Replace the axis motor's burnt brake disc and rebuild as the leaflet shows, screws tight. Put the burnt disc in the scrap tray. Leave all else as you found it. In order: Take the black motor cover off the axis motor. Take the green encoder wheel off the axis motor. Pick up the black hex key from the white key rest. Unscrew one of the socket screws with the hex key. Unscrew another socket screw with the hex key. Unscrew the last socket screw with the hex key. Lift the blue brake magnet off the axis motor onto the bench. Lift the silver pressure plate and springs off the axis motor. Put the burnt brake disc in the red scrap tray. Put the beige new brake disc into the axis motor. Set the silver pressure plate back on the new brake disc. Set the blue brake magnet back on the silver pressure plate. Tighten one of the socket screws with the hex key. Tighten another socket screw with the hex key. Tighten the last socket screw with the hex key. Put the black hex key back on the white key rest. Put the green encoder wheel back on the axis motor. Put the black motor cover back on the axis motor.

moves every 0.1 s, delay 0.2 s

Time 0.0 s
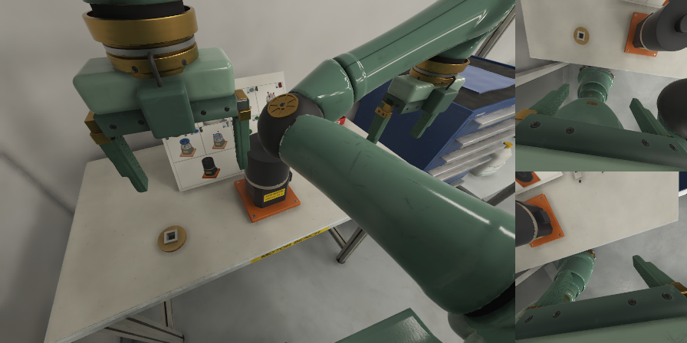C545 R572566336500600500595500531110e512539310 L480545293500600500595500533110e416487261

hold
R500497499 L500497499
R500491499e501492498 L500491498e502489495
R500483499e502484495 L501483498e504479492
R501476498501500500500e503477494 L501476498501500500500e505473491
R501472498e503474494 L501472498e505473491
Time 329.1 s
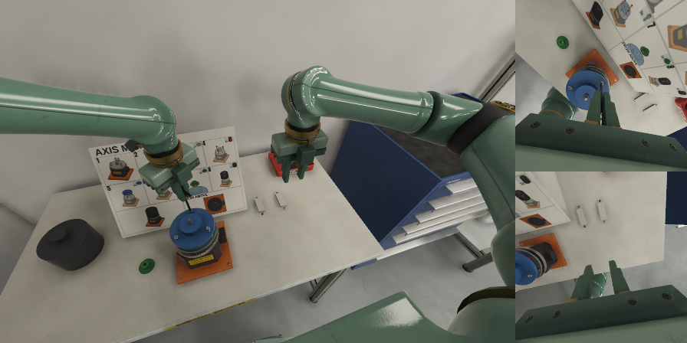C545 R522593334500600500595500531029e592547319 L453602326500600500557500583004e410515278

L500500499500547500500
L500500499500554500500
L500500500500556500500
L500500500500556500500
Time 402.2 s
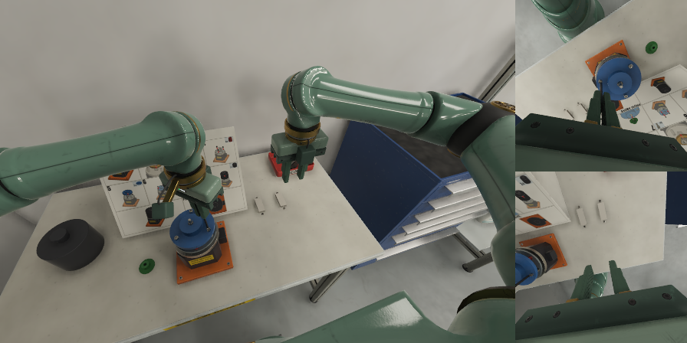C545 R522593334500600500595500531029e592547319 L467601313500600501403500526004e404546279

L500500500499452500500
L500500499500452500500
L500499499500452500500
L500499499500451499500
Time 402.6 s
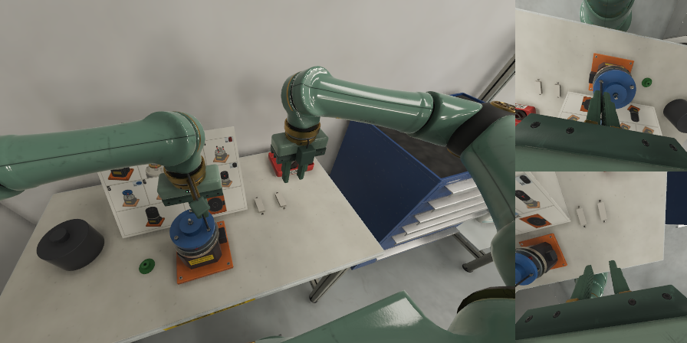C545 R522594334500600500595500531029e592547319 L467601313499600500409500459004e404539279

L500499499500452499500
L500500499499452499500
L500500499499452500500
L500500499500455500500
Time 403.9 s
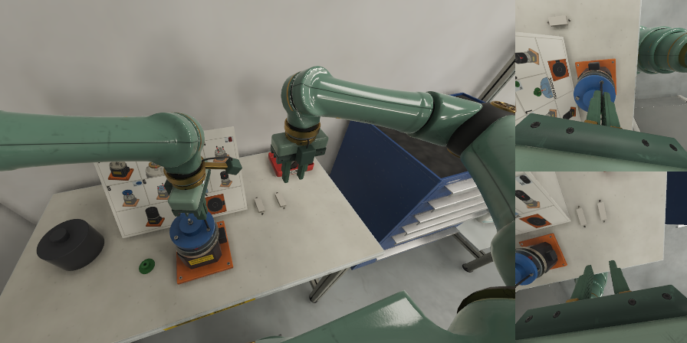C545 R522593334500600500595500531029e592547319 L467601312499600500499500400004e406529279

hold
L501502500500501499500
L500502500500511499500
L499502500500521500500
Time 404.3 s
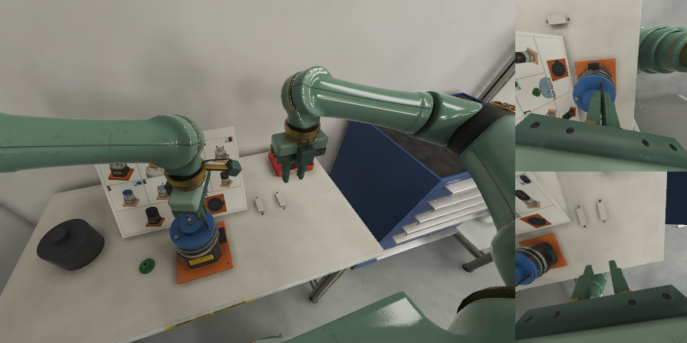C545 R522593334500600500595500531029e592547320 L467602312499600500499500400004e406529279

L499501500500527500500
L500501500501528501500
L500501500501528501500
L500501500500528501500
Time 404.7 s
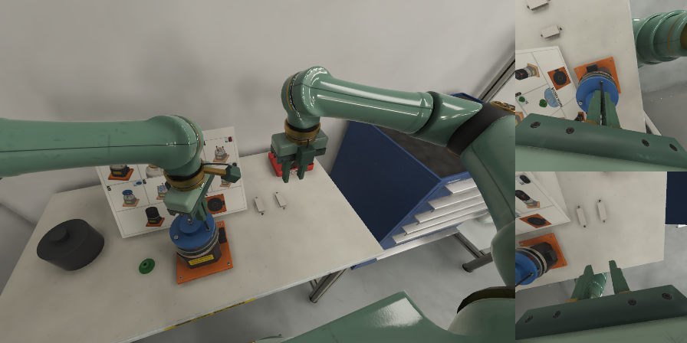C545 R522593334500600500595500531029e592547319 L467602312500600500475500403004e405532279

L500501500500528500500
L500501500500529500500
L500501499501529500500
L500501499500528500500
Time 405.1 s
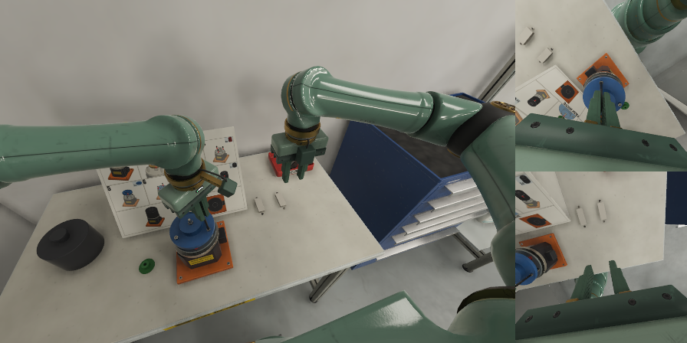C545 R522593334500600500595500531029e592547319 L467602312500600500435500424004e404536279

L500501499500528501500
L500500500500528501500
L500500499500528500500
L499500499500528500500
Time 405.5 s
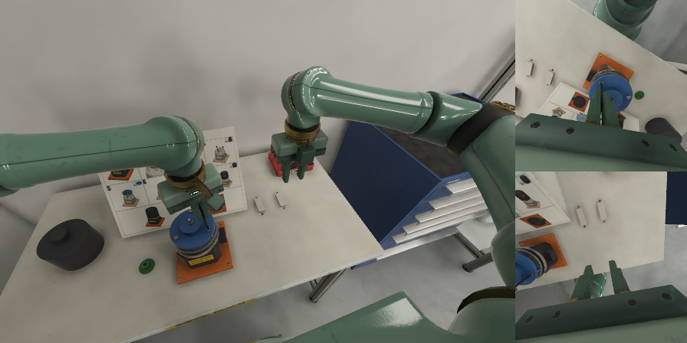C545 R522593334500600500595500531029e592547319 L467603312500600500411500455004e404540279

L500499499500491500500
hold
hold
hold
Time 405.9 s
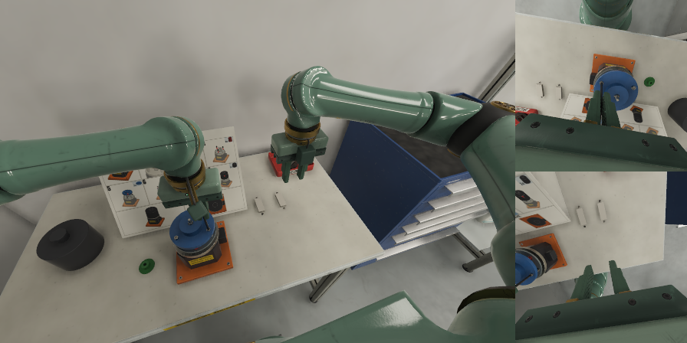C545 R522593334500600500595500531029e592547319 L467603312500600501407501463005e404540279

hold
L500500500500504500500
L500500500500511501500
L500500500500516501500
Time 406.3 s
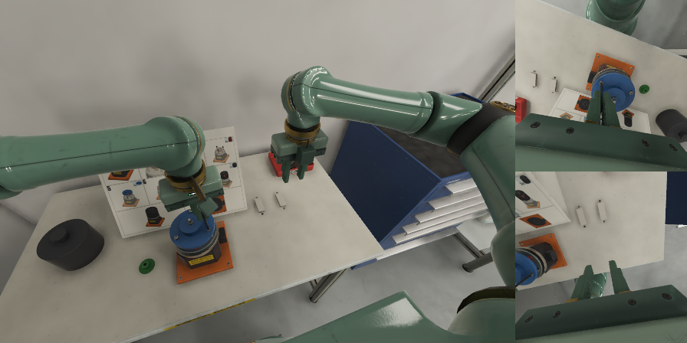C545 R522593334500600500595500531029e592547319 L467603312500600501408500462004e404540279

L500500500500519500500
L500500499500499500500
hold
hold
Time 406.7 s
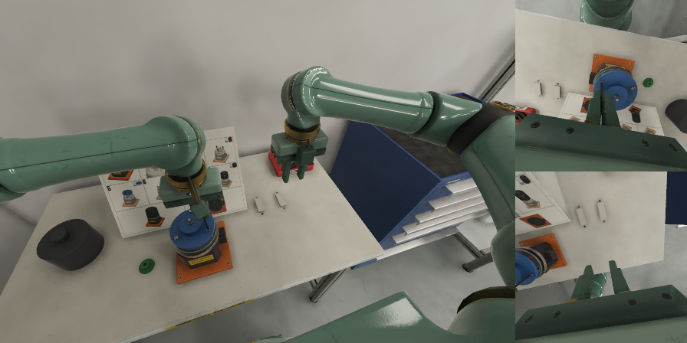C545 R522593334500600500595500531029e592547319 L468603313501600501402501480005e404542279

hold
hold
L500500500500492500500
L499500500499485500500
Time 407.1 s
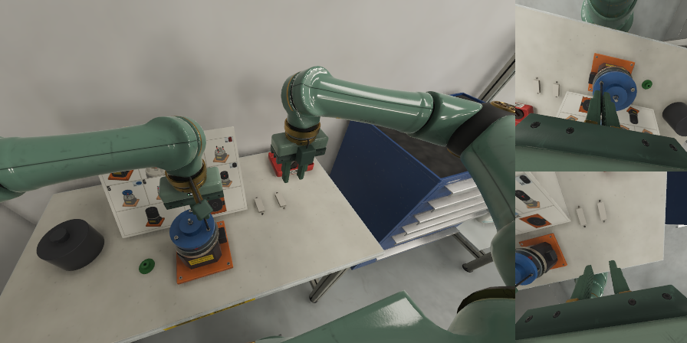C545 R522593334500600500595500531029e592547319 L467603312500600501404500471005e404541279

L499500500499487500500
hold
hold
L500482499
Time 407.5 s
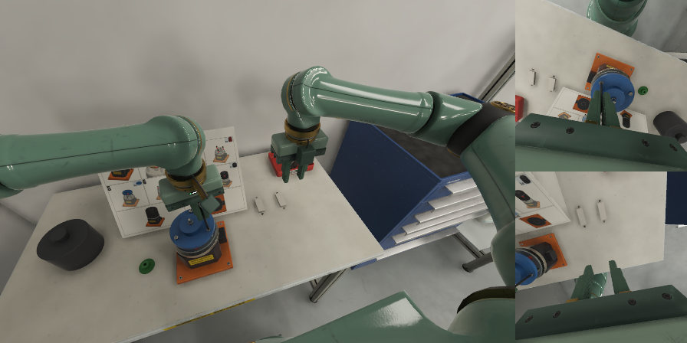C545 R522593334500600500595500531029e592547319 L467603313500600500410500457004e404540279

L501466500
L502462502500496499500
L505470505499489497500
L508479508499472491500
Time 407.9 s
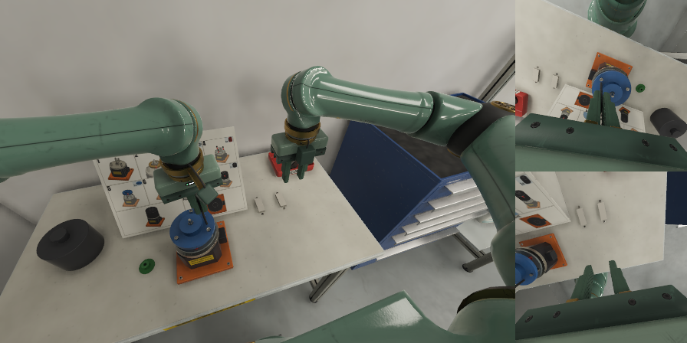C545 R522593334500600500595500531029e592547319 L468592313500600500411500455004e404532279

L510488511499456485500
L511493513499447482500
L512496514498445482500
L512498515498445482500
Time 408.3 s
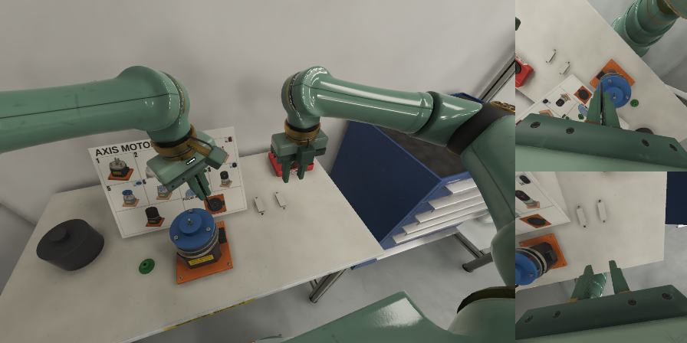C545 R522593334500600500595500531029e592547319 L472586317517598504448512415004e402529277

R499500500499502500500 L511500516498446482500
R491500504495512503500 L511502515493448479500
R481500507490523506500 L511505513488451475500
R476501509488529507500 L510508512485452473500
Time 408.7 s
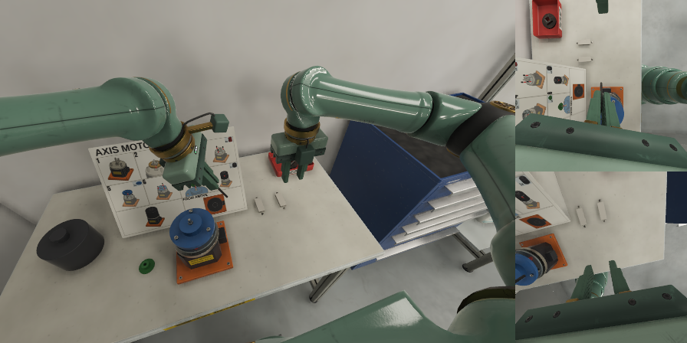C545 R521594335499600497597502524029e591547320 L476586324533592519526511404004e398530274

R475501511487530507500 L509510512484452472500
R476500510487530508500 L510511511482454471500
R476500510488531508500 L510510510479456470500e492519494
R475500510488531508500 L509510510476459468500e493520494
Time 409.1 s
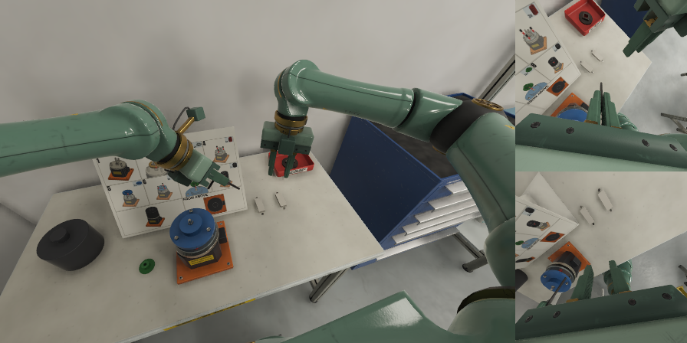C545 R511594339485597482597512481029e586547322 L480590329551581529578471444004e394537272

R475500509487530508500 L508510510475461467500
R475501505486529507500 L508511510474462466500
R476501501485529506500 L508509510476464468500
R477501496484527505500 L505505506485477479500
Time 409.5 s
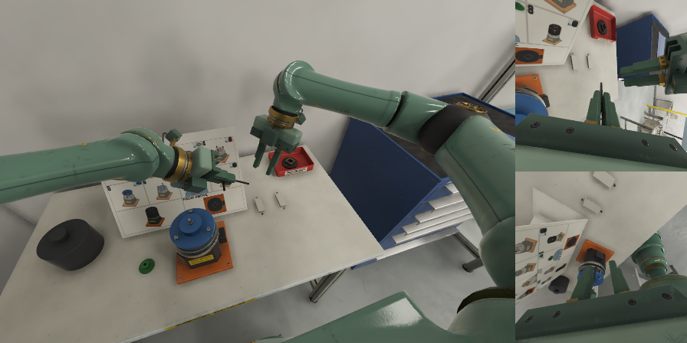C545 R500594342466590474579512440029e583550323 L484594334566565538567427509004e392546270

R479501492483524504500 L502502502494491491500
R487501493489515503500
R495500497 L500500499
hold
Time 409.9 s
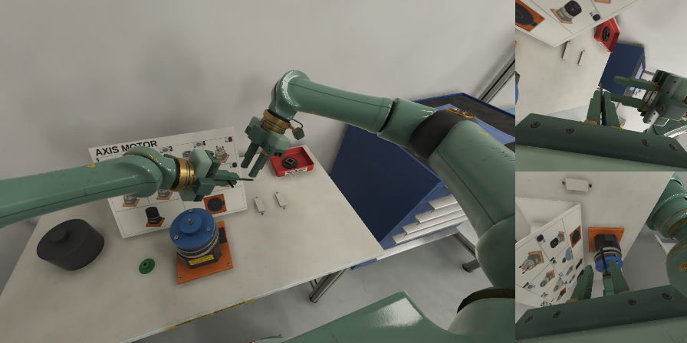C545 R492595341453583469556500417029e581552323 L485596336569558544548418531004e391551268

R500499499500500500500
hold
hold
hold
hold
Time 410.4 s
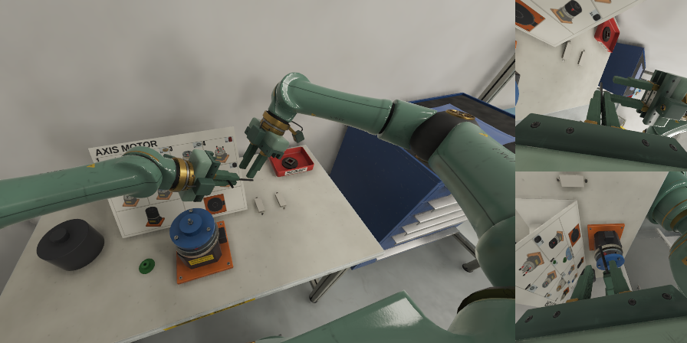C545 R492595340452582469554500416029e582552323 L485596336569558544548418531004e391551268

R498504496
R495509492
R494512490
R495510491
R497506494
hold
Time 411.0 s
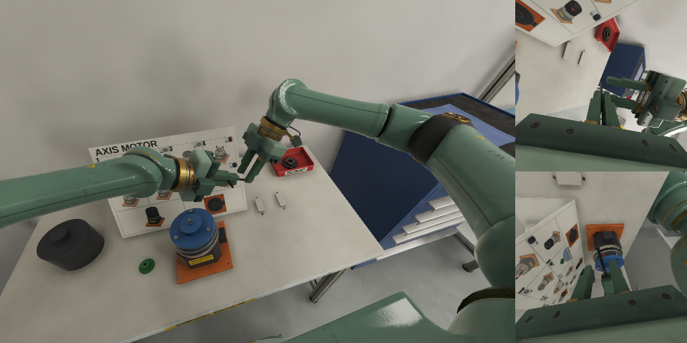C545 R490598338452582469554500416029e581554322 L485596336569558544548418531004e391551268

hold
R500499500500500500470
hold
hold
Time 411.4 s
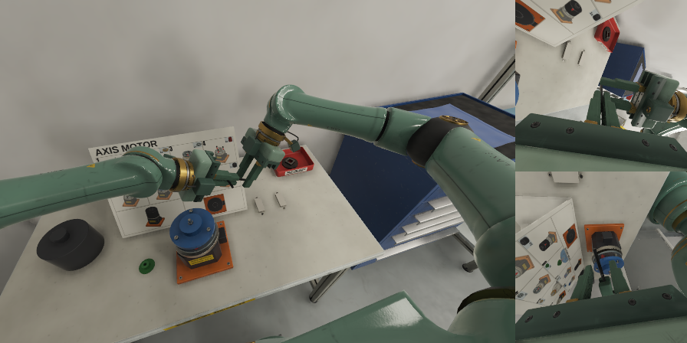C545 R489599336452582469554500416028e581555322 L485596336569558544548418531004e391551268

R500500500
hold
hold
L500499500500500500526
hold
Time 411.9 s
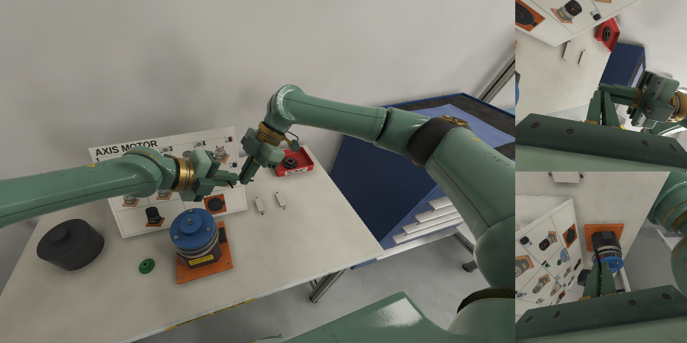C545 R489599336452582469555500416004e581555322 L485596336569558544548418531004e391551268

hold
hold
L500500499
hold
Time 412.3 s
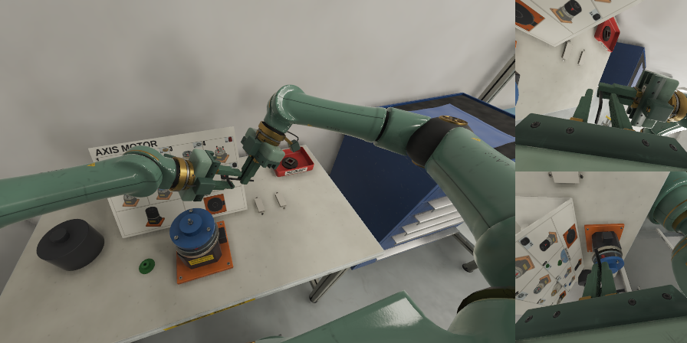C545 R489600337452582469554500416004e581555322 L485596336569558543548418531030e391550268

L494495496
L483486489
R505504503 L470482482499501503500
R513512508 L460486478497502509500
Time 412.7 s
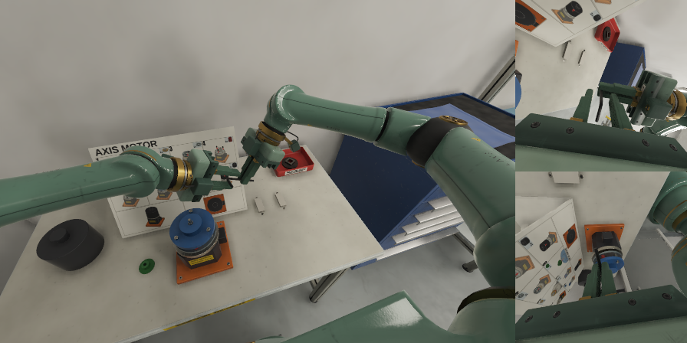C546 R489600336452582469554500416004e581555322 L483595335569558544548418531030e390550268

R519517513504492501500 L454493476494504515500
R520518514512477502500 L451499475491506520500
R517518513517466503500 L449503475490507522503
R514518513520461503500 L446504474489507523500
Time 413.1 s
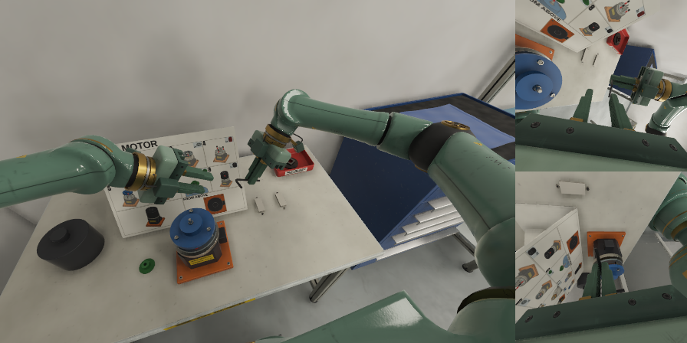C545 R496606341455583468565507425004e582558321 L464590324559572536564431534030e379539256

R514519514521460503500 L446505474489507524500
R514520514521459503500e490513499 L447506474489507525500
R513521514521459503500 L447510475488507526500
R512523513521459503500 L447516476487507528500
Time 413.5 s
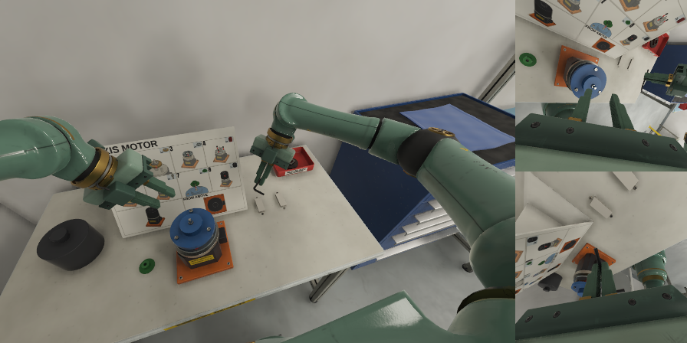C545 R502614348468590471594526477004e578562321 L443592314535592519585460535033e376530250

R510524512520460503500 L451525478488507526503e505487505
R509524510518460503500 L459533481491505519500
R507523507516459502500 L468540485495503511500
R506521504513458499500 L478546490498501505500
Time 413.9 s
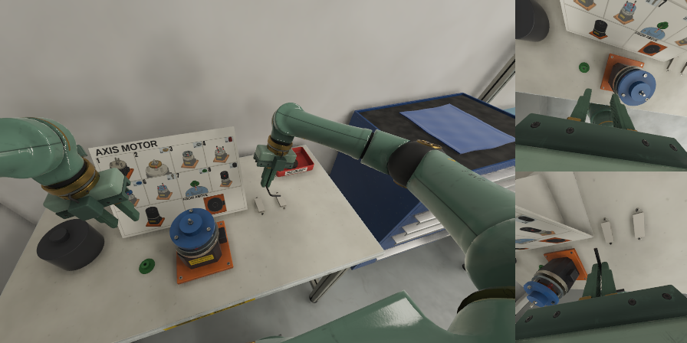C545 R505622352476595480590530532004e577567320 L425600305507600503595493531036e377526250

R505521503511456497500 L487550494
R505521503510455496500 L494552497
R505523503510455496500 L499553499
R504523503510456497500 L501552500
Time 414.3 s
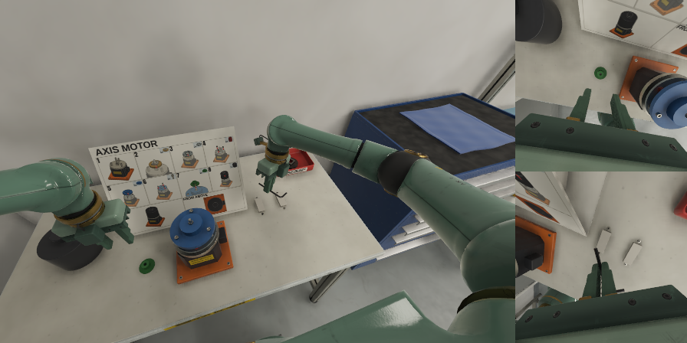C545 R508633355489598487546517587004e572573319 L417622301500600500595500530036e376537251

R503523503509456497500 L501547500
R502523502509457497500 L501538500
R501517501508467497500 L501525500
R501509500504483498500 L501512499
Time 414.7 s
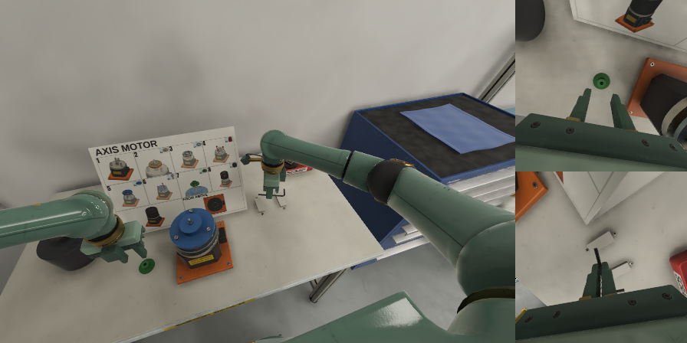C545 R509642356499600496487503599004e569577317 L416641301500600499595500530036e379548254

hold
hold
hold
hold
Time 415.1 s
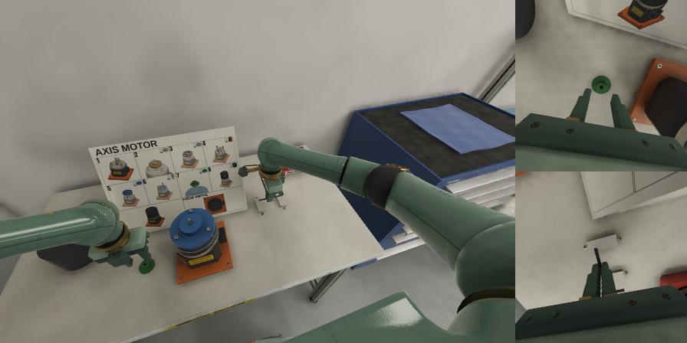C545 R509645356501600500472500596004e568579316 L417644301500600500595500530036e379550254

hold
R500499500
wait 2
R501509498500499501500 L500513501
R502518497500497501500 L500526502
R502520497 L500528501
R501514498501498500500 L500520501
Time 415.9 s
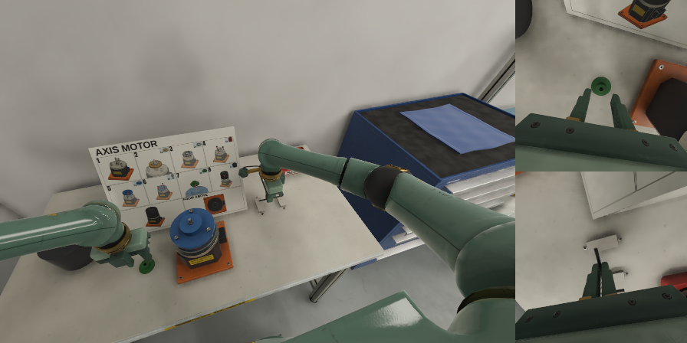C545 R510648356500600499470500596004e568580315 L416650302500600500596500530036e380554255

R501510498 L500511500
R500508499
R500505499
hold
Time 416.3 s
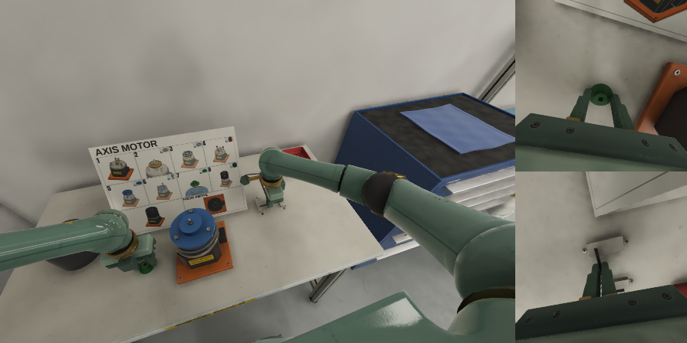C545 R510653355500600500469500595004e567582314 L416655302500600500596500530036e382557256

hold
L500500499500500500464
hold
hold
